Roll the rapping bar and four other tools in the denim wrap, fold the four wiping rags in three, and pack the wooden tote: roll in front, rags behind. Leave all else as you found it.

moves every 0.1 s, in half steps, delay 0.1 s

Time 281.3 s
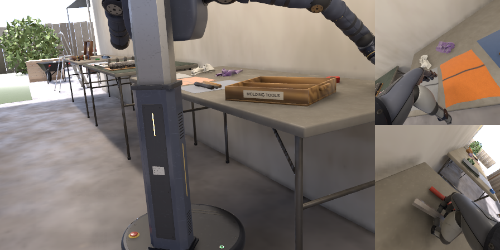C515 R692573604502600501553500415004t518533606i518559607m506545563r490542556l478542551e616484591 L451520787500600500423500436096t515512623i521394624m504394625r487393622l472396602e415507705

R500480498
R498482500
R500480500
R500482500
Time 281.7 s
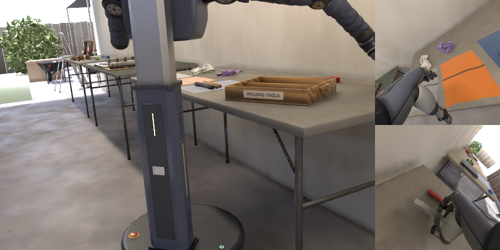C515 R692569603502600501553500415004t518533606i518559607m506545563r490542556l478542551e616482589 L451520787500600500423500436096t515512623i521394624m504394625r487393622l472396602e415507705

R500486500
R500488498
hold
hold
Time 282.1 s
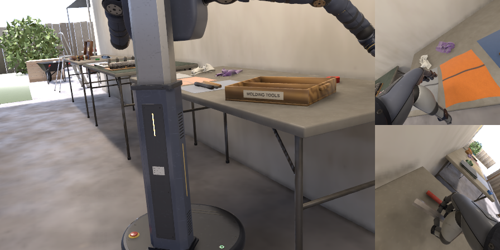C515 R692566603502600501553500415004t518533606i518559607m506545563r490542556l478542551e616480587 L451520787500600500423500436096t515512623i521394624m504394625r487393622l472396602e415507705

hold
R494496506
R489492515500496500500
R480486526500492502500
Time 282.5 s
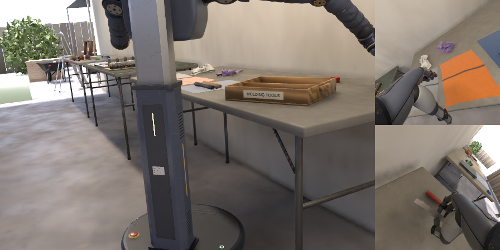C515 R691565604502600501553500415004t518533606i518559607m506545563r490542556l478542551e616479587 L451520787500600500423500436096t515512623i521394624m504394625r487393622l472396602e415507705

R471482536500488502500
R459478549498484502500
R448476560498482502500
R445476566500480502500
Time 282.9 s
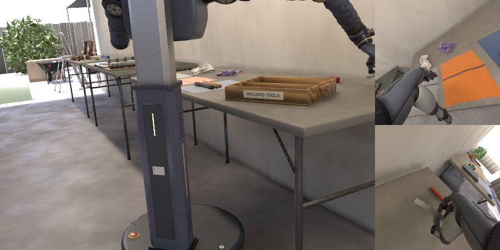C515 R684561613500600500561500421004t518533606i518559607m506545563r490542556l478542551e616476584 L451520787500600500423500436096t515512623i521394624m504394625r487393622l472396602e415507705

R443480568500480502500
R443486572500480502500
R441492574500480500500
R443494576500480500500
